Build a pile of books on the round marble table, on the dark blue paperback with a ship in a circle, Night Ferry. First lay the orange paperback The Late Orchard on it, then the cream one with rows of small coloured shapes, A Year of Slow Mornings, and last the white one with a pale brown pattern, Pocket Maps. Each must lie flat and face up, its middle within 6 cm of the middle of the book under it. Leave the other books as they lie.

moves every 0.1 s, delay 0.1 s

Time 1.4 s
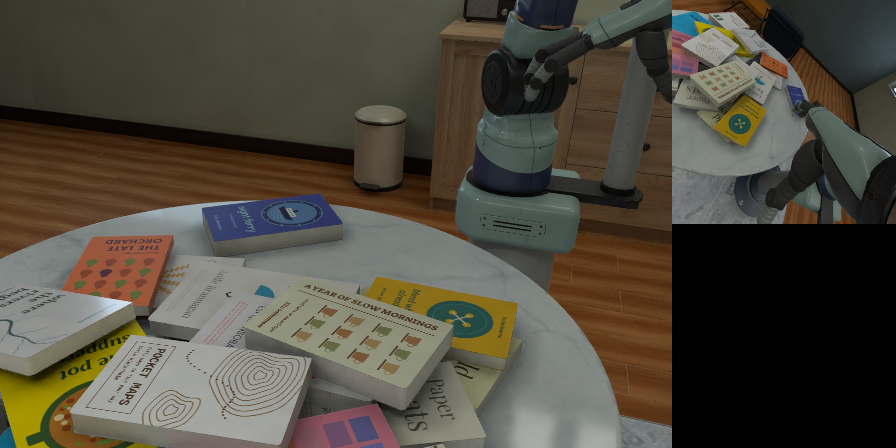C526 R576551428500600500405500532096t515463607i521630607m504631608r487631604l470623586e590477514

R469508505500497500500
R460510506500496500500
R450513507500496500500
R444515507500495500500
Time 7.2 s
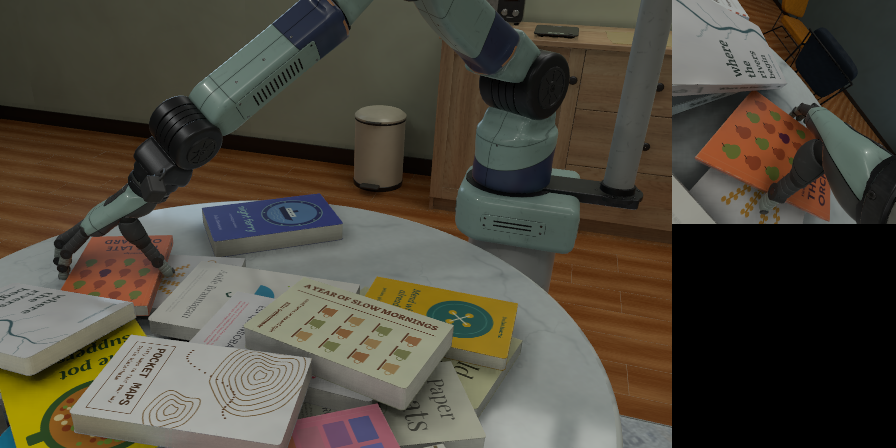C526 R423619449500600500400500493096t515474614i521620614m504623614r487625610l471618591e522515489

Ri500498502m500496503r500496504l501495505
Ri500497503m500496504
Ri500496503m500496503r500495504l500495505
Ri500496503m500496503r500494504l500495504
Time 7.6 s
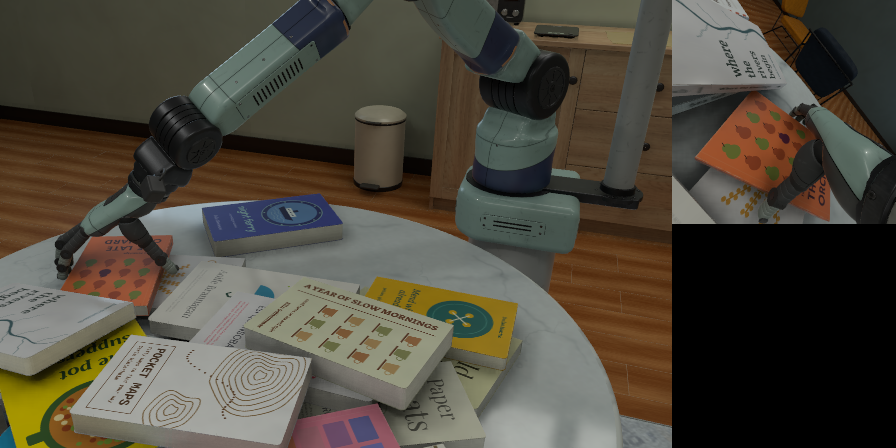C526 R423619449500600500400500493096t515469611i521620615m504621616r488622613l472614595e522515489

Ri500495503m500495503r500494504l500495503
Ri500496503m500495503r500494504l500496503
Ri500501499m500495503r500494503l500496503
Rm500496503r500496502l500496503
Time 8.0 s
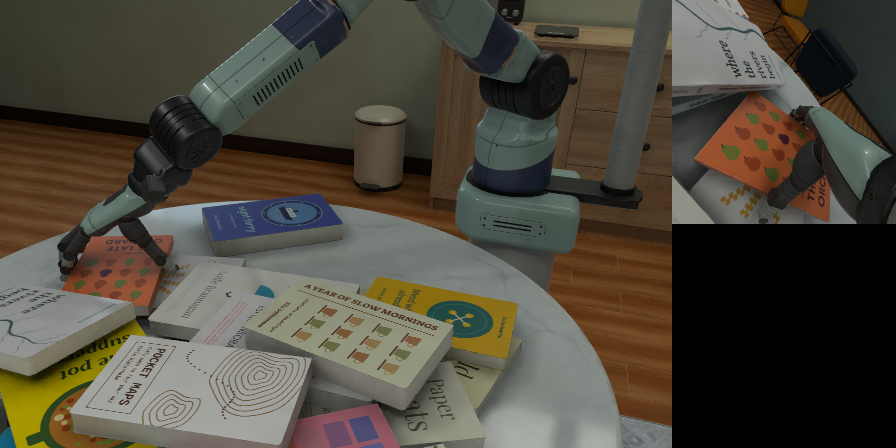C526 R423619450500600500400500493096t515468611i521616618m504615620r488615617l472608599e522515489

Rm500496503r500499500l500494503
Rm500495503l500496503
Rt500505503i500498501m500499500r500499500l500504497
Rt500512507i500493503m500496500r500498501
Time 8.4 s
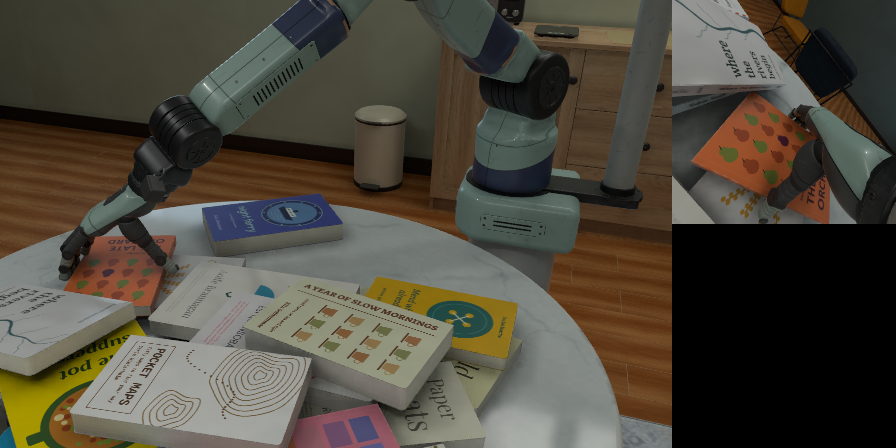C526 R423619450500600500400500493096t515469611i521618616m504611623r488613618l472602603e522515489

Rt501520510i500488505m500494500r500497501
Rt501520508i500489504m500492501r500497501
Rt500520507i500487505m500486503r500495502l500499501
Rt500523506m500485503l500496503
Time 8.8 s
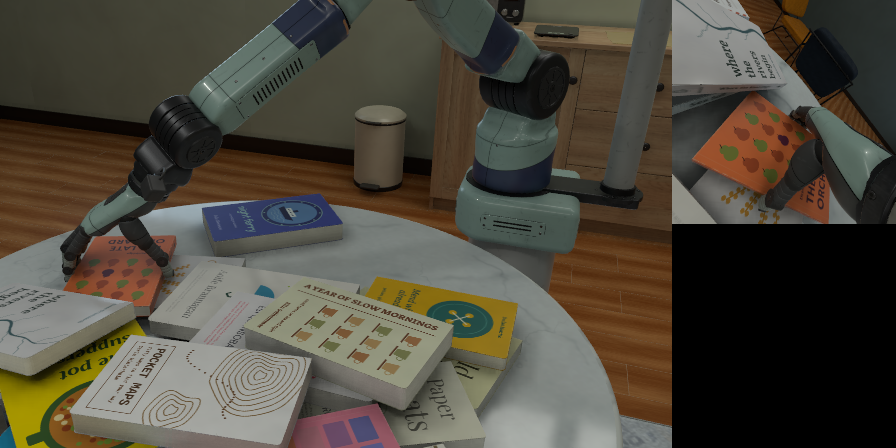C526 R423619450500600500400500493096t516476617i521612619m504612622r487612619l472607600e522515490

Rt499522506i500486505
Rt498521506r500494502
R500501500
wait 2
R500500500t497520506m501484503r501494502
R500499501
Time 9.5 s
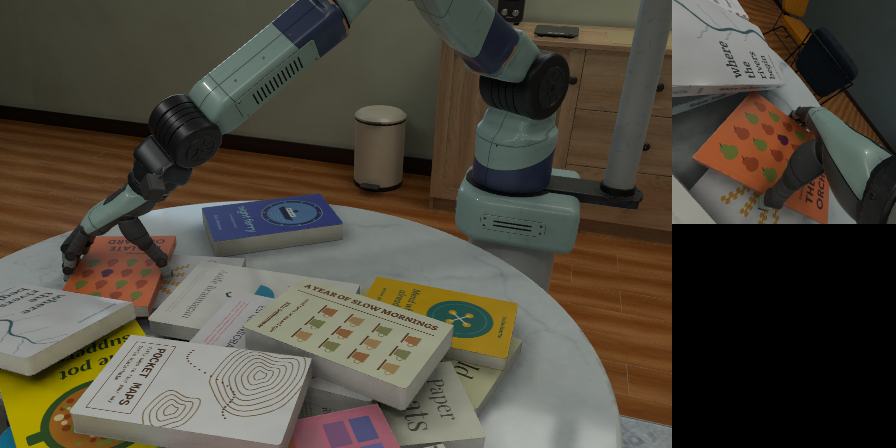C526 R423619450500600500400500493096t516477618i521613620m504612623r487612619l472603603e522515490

R501498501t496519505r501493502
R502497502
R502497503
R501497505
R501498506t495518505
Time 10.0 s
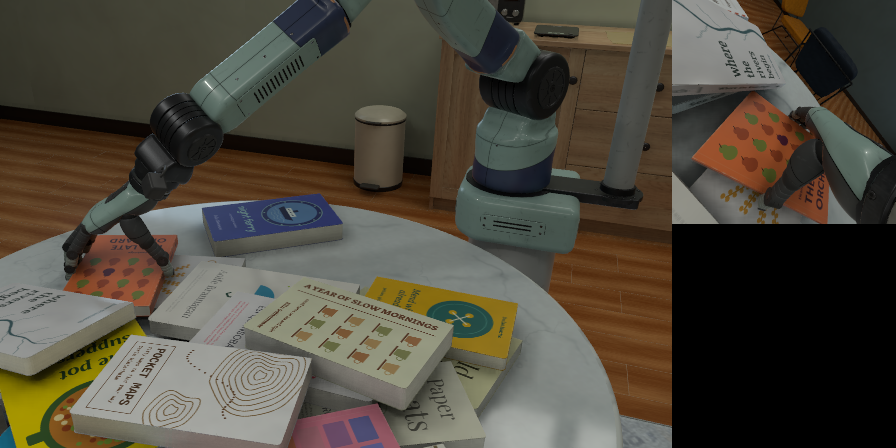C526 R423619450500600500400500493096t516477618i521612620m504611624r488611619l472603603e522514490

R501498507
R502498508
R503497509t494517504
R504496509
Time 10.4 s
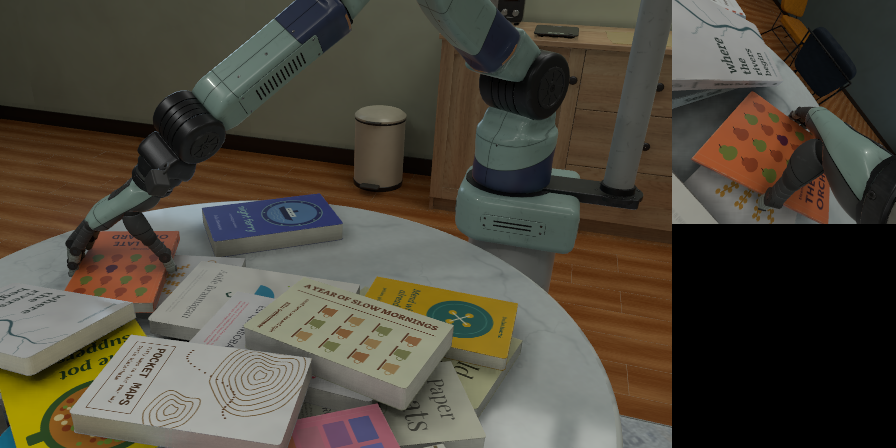C526 R424618453500600500400500493096t516477618i521612620m504611624r488611619l472603603e523512491

R505494509
R506492510
R506489510
R506486510
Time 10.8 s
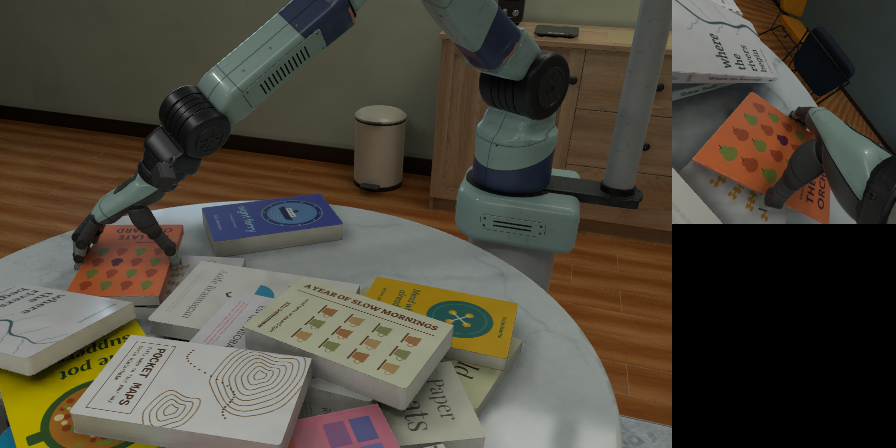C526 R425617455500600500400500493096t515477618i521612620m504612624r488612619l472603603e524510492

R506484508t495515504m501483503r501492503
R506483507
R505484506
R504486505m501483502r500490503
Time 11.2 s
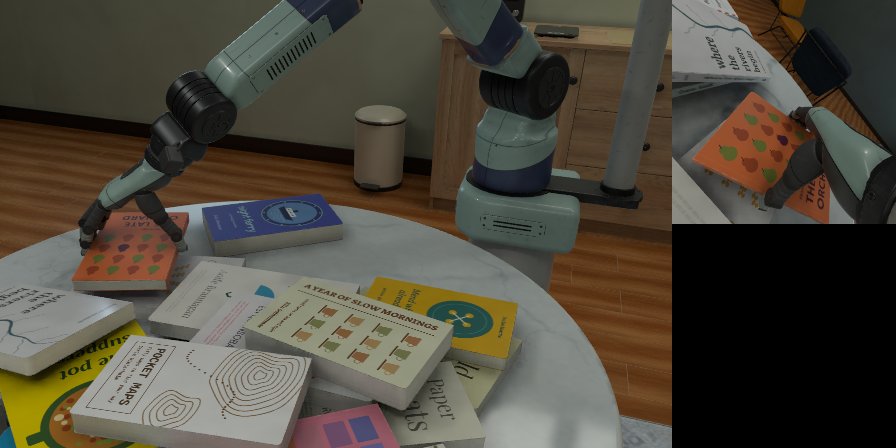C526 R427612458500600500400500493096t515477618i521612620m504611624r488611620l472603603e527505495

R503489504
R502493502
hold
hold
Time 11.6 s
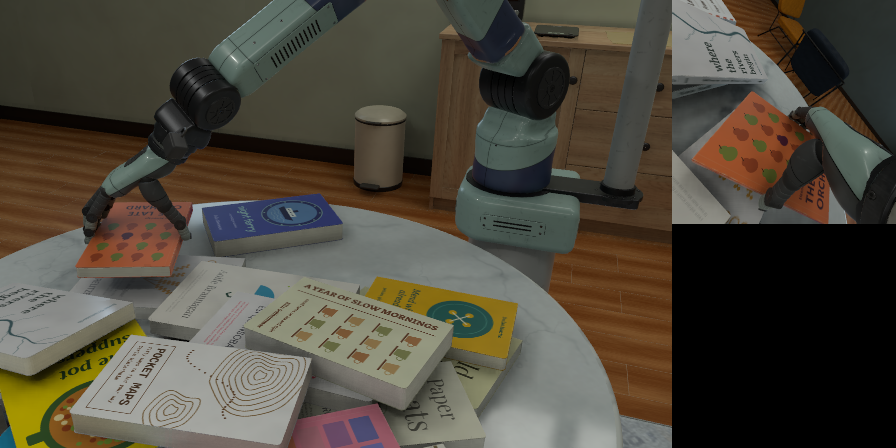C526 R428608459500600500400500493096t515477618i521612620m504611624r488611620l472603603e528503497

hold
R501499501500499500500
R502499502500497500500
R504499504500495500500
R506499506500492500500
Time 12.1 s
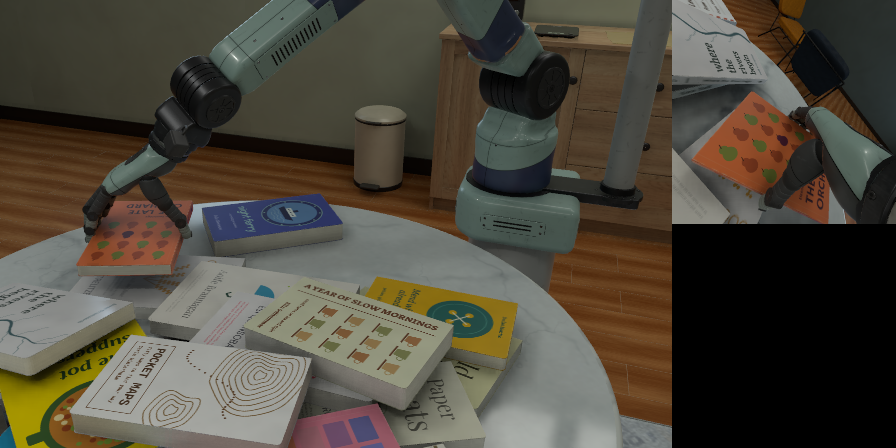C526 R429608460500600500400500492096t515477618i521612620m504611624r488611620l472603603e528503497

R510499508500490500500
R512499509500487500500
R514498511500484500500
R516499513500482500500t496515504i499485505r501489503
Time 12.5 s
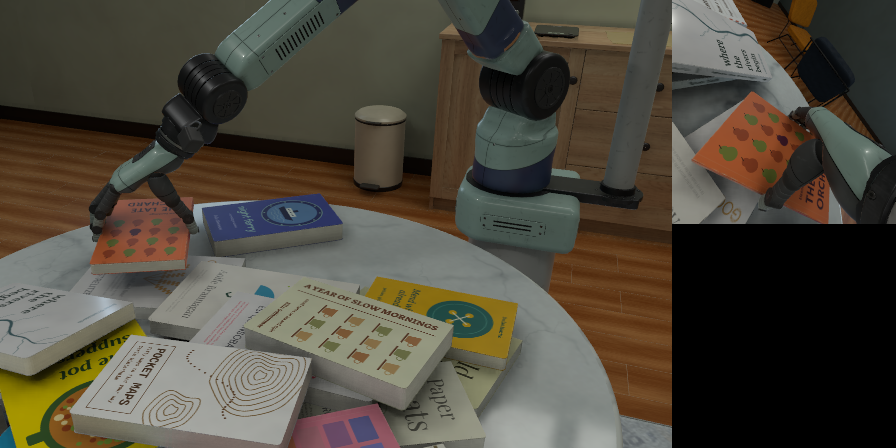C526 R432608462500600500402500480096t515477618i521612620m504611624r488611620l472603603e528500505

R517498514500480500500
R519498515500480499500
R518498515500479499500
R518498515499479499500
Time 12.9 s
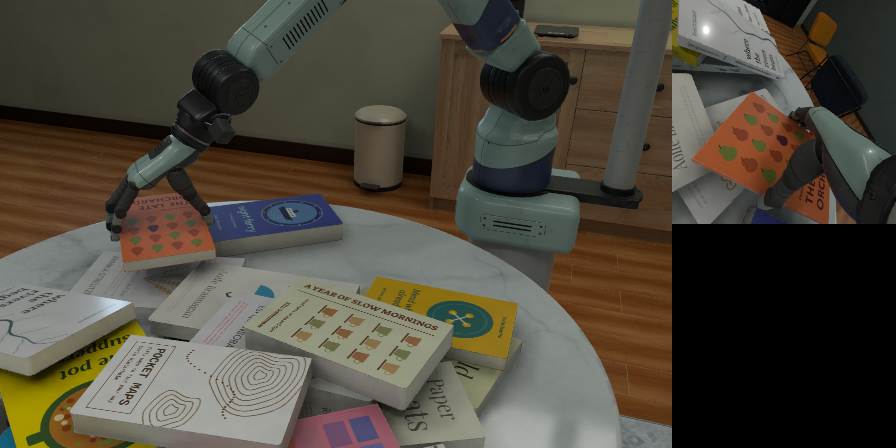C526 R436608466500600500407500462096t516476618i521612620m504611624r488611620l472603603e526497516

R518498515499479500500
R518497515499479500500
R518498515500479500500
R517498515500479500500
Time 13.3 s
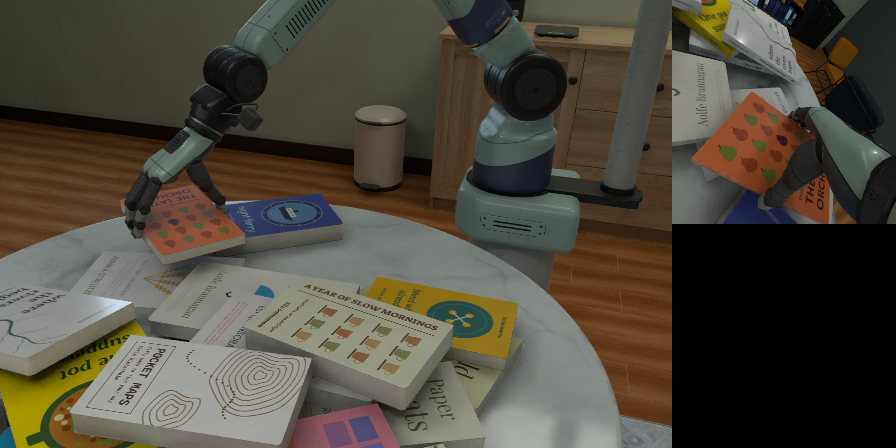C526 R442608471500600500419500442096t516476618i521612620m504611624r488611620l472603603e523496534

R517499516500479499500
R517498517499479499500
R518499517499479499500t495515504m501482502r501489503
R518499517499479500500
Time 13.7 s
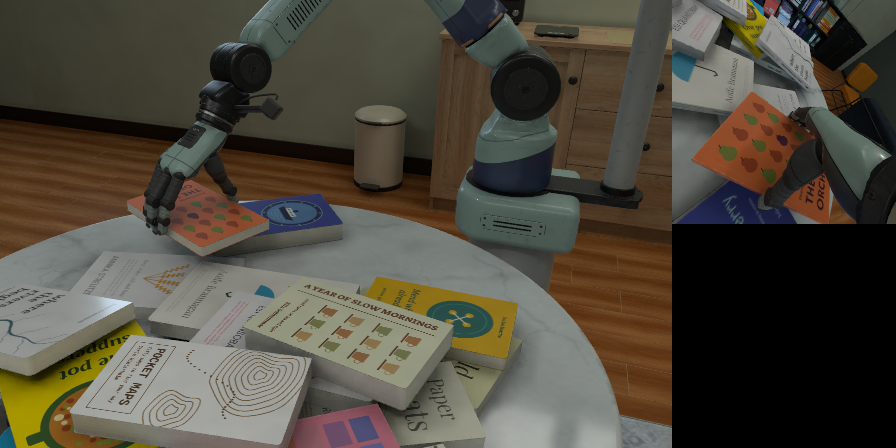C526 R449607476500600500437500423096t516476618i521612620m504611624r488611620l472603603e520502557

R518499516500479500500
R519499516500479500500
R519499516500478499500
R518499516500478499500
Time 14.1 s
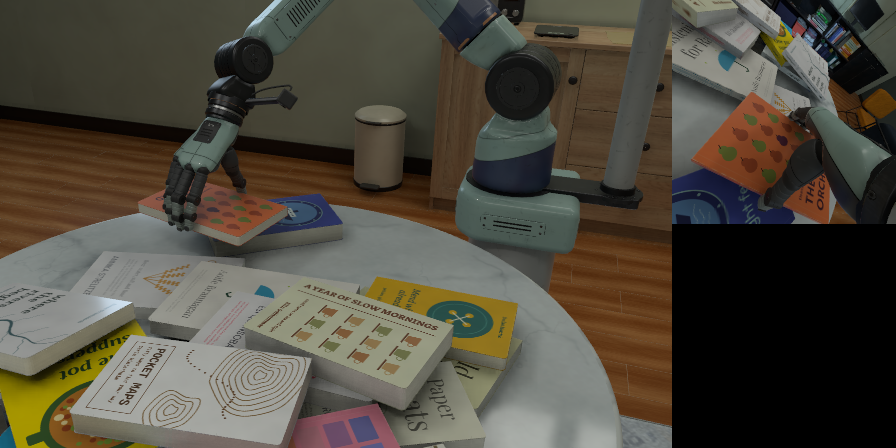C526 R454607481500600500454500411096t516476618i521612620m504611624r488610620l472603603e519507568

R517498516500479499500
R517498516500479500500
R517497516500479500500
R518498516500479500500
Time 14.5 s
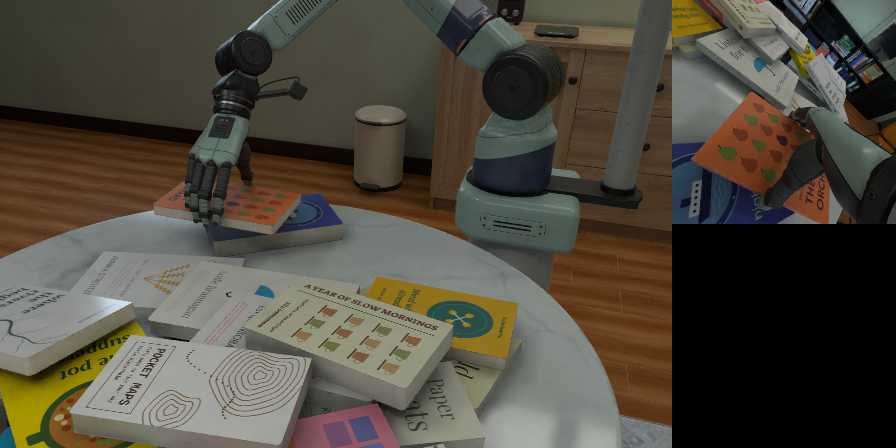C526 R460607486500600500476500403096t516476618i521612620m504611624r488610620l472603603e519515580

R517498516500479499500
R517499515500480499500
R516499515500481499500e500520519
R516499513500482500500e501518516
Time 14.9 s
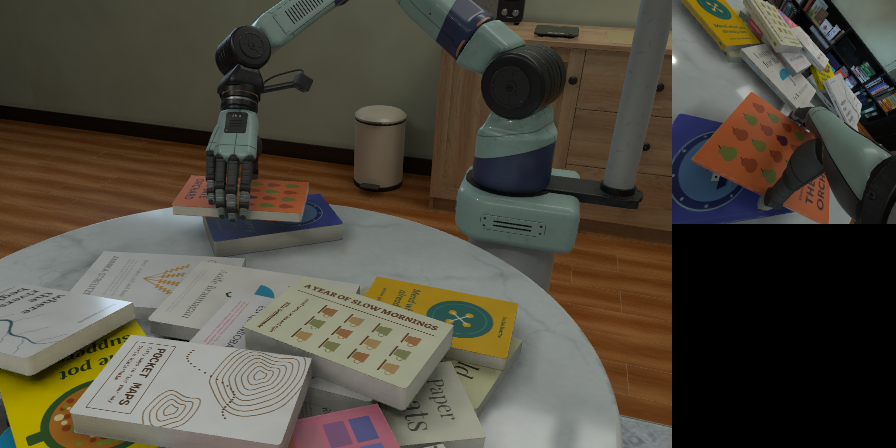C526 R465606491500600500499500400096t516476618i521612620m504611624r488610620l472603603e519521587

R515499513500483500500e500516514
R514499511500484500500t494516504i500486504m501483503e500512510
R513500511500485499500e500510508
R512500510500487499500
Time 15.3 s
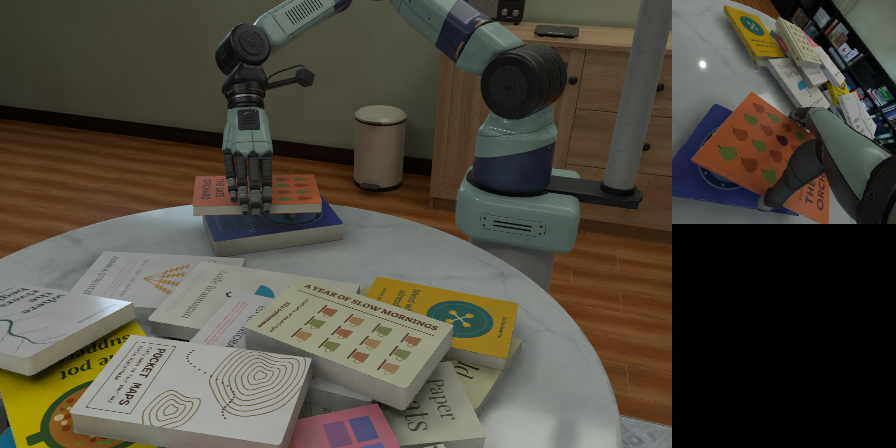C526 R470606495500600500519500402096t516476618i521612620m504611624r488610620l472603603e519526592

R510503508500489499500
R508507506500492500500
R506511504
R504514503
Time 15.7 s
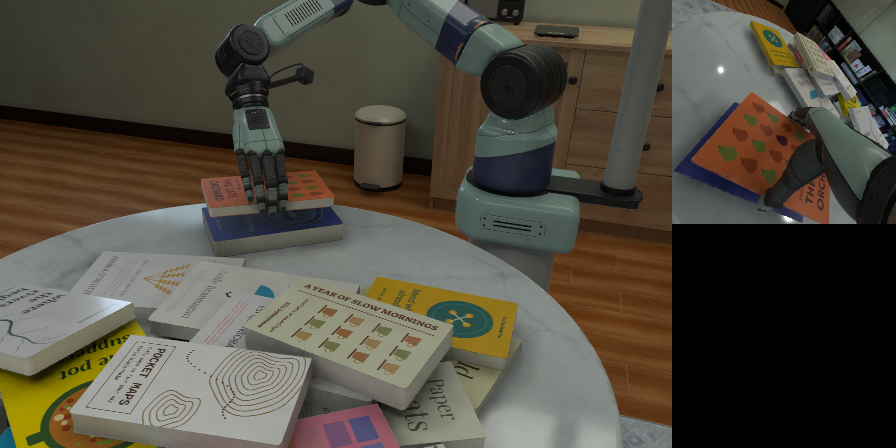C526 R474607498501600500532500405096t516476618i521612620m504611625r488610620l472603603e519529594

R502514502
R502513502
R502511502
R502509502
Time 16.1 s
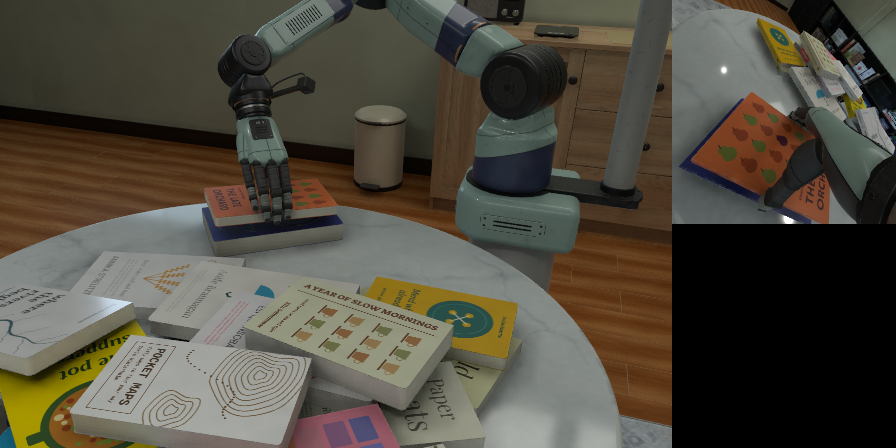C526 R475612499500600500533500406096t516476618i521612620m504611625r488610620l472603603e519531595

R501508501
R501507501
R500505500
R501504500
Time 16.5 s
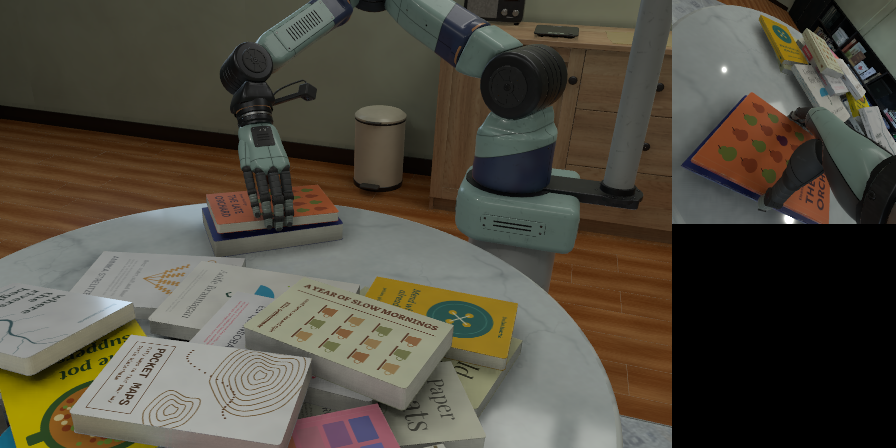C526 R475615499500600500533500406096t516476618i521612620m504611625r488610620l472603603e518532595

hold
hold
hold
hold
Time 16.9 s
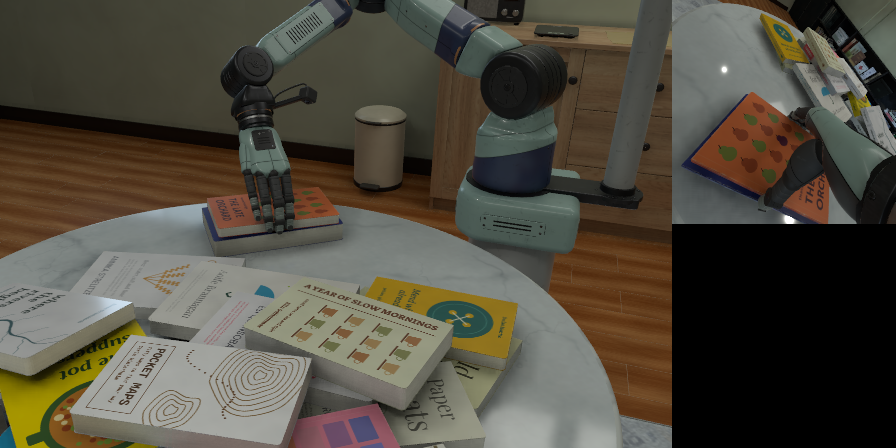C526 R475616499500600500533500406096t516476618i521612620m504611625r488610620l472603603e518533595

R500500500t499509503i500493502m501491501r500494502
Rt499500500i500500501m500500501r500500501
Rt500498499i500502499m500502499r500502499l500502498
Rt498496497i500503497m500504497r500503498l500504497
Rt503493494i500511492m500510492r500516489l500512491
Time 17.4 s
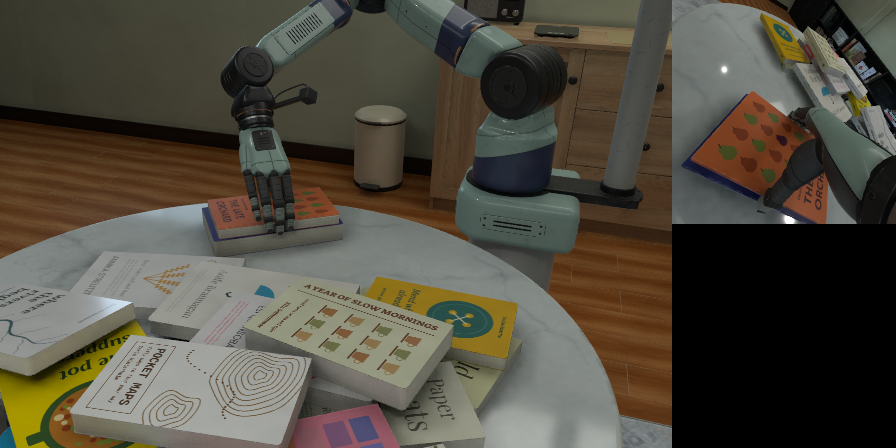C526 R475616499500600500533500406096t517474617i521614620m504613624r488612620l472604602e518533595

Rt498488487i500514489m500517485r500516487l498518484
Rt498492491i500512490m500512488r500510491l498514487
Rm500508492r500506494l498508491
Rl499504496
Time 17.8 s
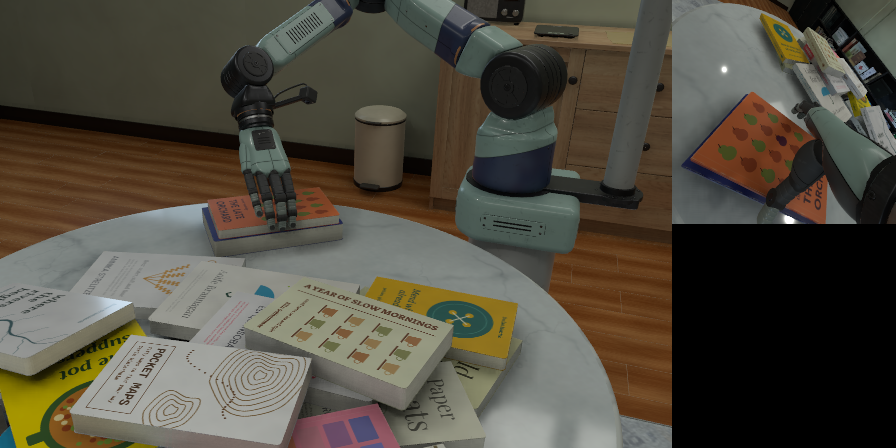C526 R475616499500600500533500406096t515463606i521628608m504628610r488628607l470622587e518533595

hold
Rr500501499
Rt500501501
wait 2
R500496500
R500491500
R500481500
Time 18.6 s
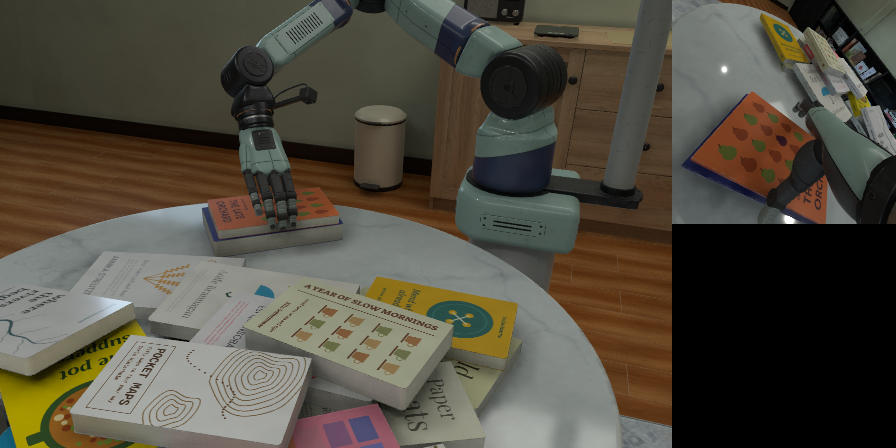C526 R475616499500600500533500406096t515464606i521630607m504630608r488631605l469625584e518533595

R500473500
R502465496
R504461489500502500500
R508464473500504500500
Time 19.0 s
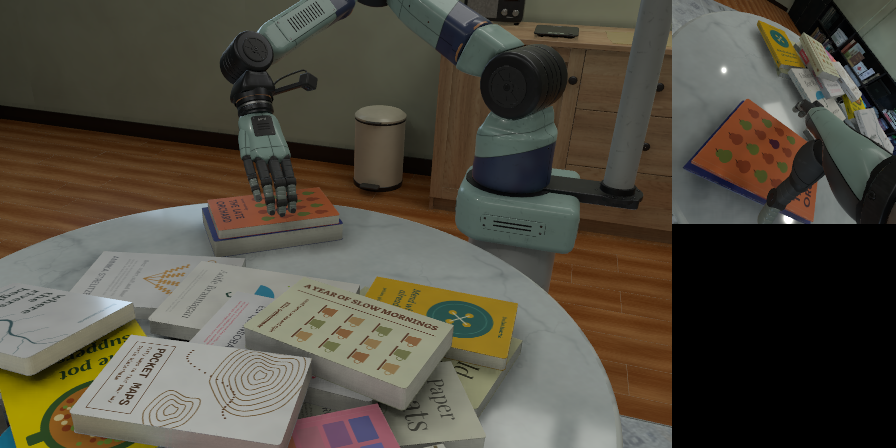C526 R475608499500600500533500406096t515464606i521630607m504630608r488631605l469625584e520529595

R512469458500507500500
R514474447500509500500e495475471
R515476444500510500500e494475468
R516478442500511500500
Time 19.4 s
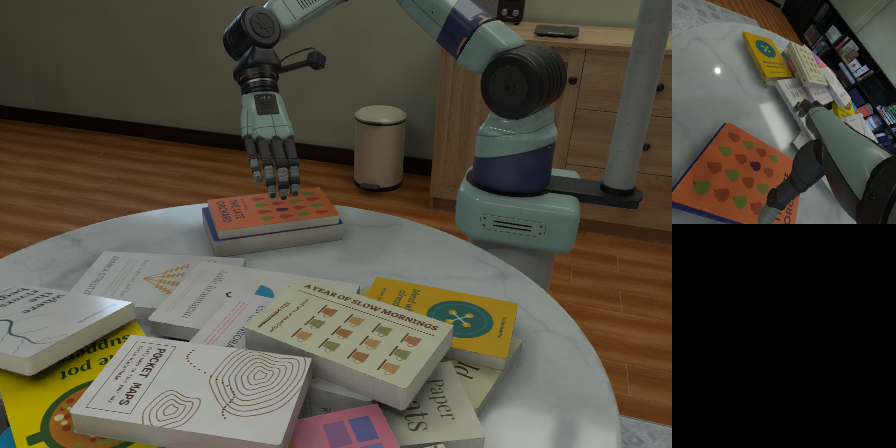C526 R478598488500600500528500404096t515464606i521630607m504630608r488631605l469625584e521521589

R518480441500511500500
R519486440500511500500
R519491440499511500500
R520497439499511500500
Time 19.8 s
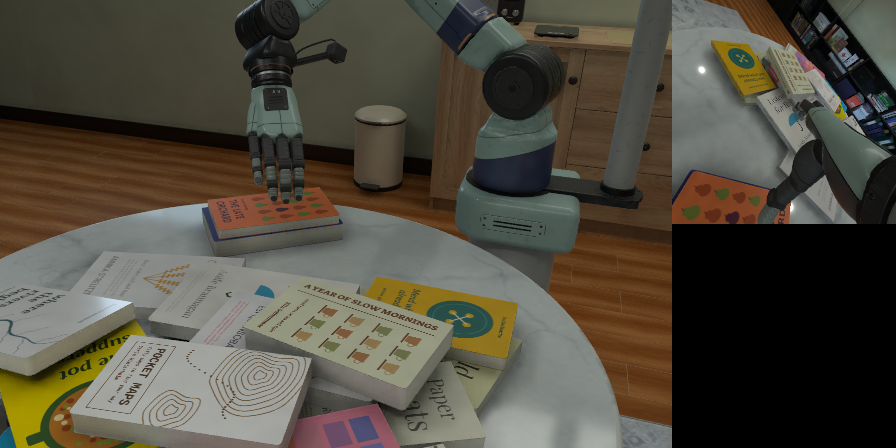C526 R484591467500600501514501401096t515464606i521630607m504630608r488631605l469625584e519510573

R520499439499512500500
R521500439499512500500
R521499439500512501500
R523499438500511501500
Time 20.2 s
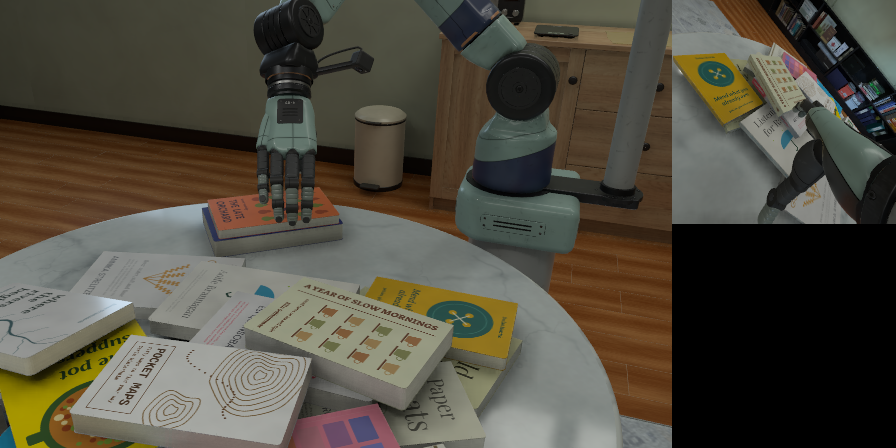C526 R490590450501600500503500400096t515464606i521630607m504630608r488631605l469625584e519504560

R524498437500511501500
R523499437499511500500
R523499438499511500500
R522499437499512500500
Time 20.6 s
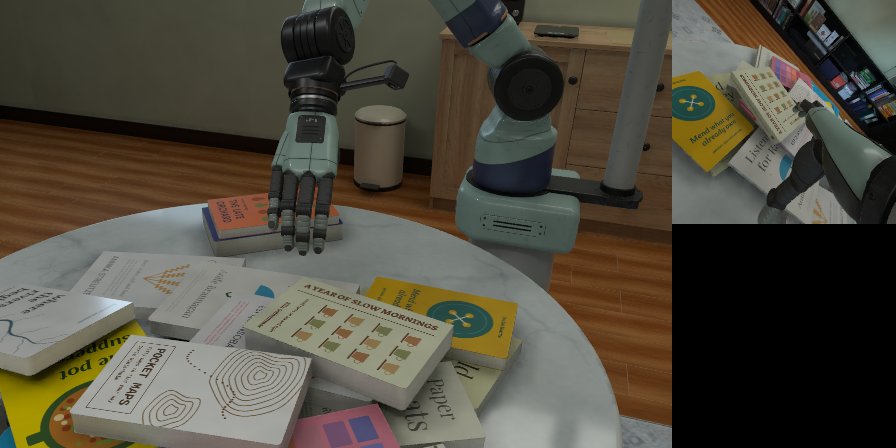C526 R497590430501600501490501400096t515464606i521630607m504630608r488631605l469625584e522497540

R522499438499511501500
R519502441500510501500
R516507448500508501500
R513513459
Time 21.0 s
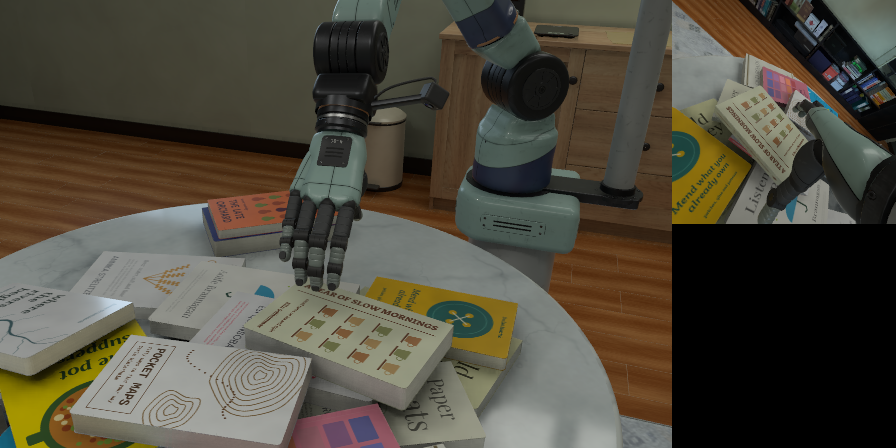C526 R504590408501600500477500403096t515464606i521630607m504630608r488631605l469625584e530494515

R510518470
R507518480
R504515487
R502509492
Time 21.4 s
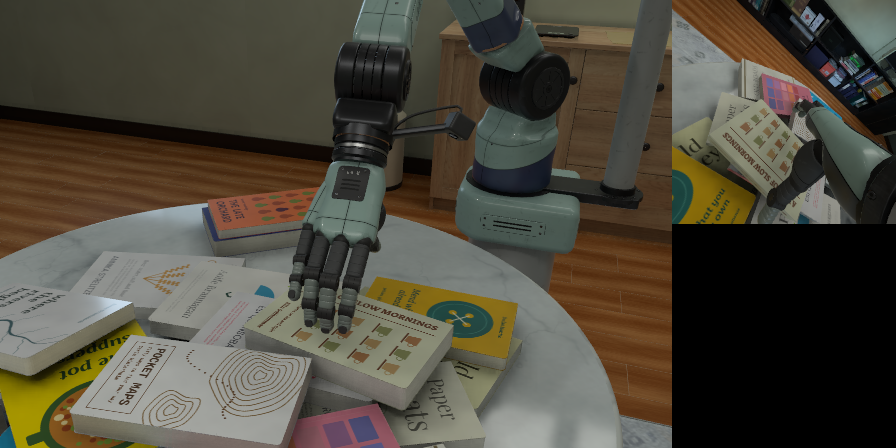C526 R508595398501600500474501403096t515464606i521630607m504630608r488631605l469625584e531497506

hold
hold
hold
hold
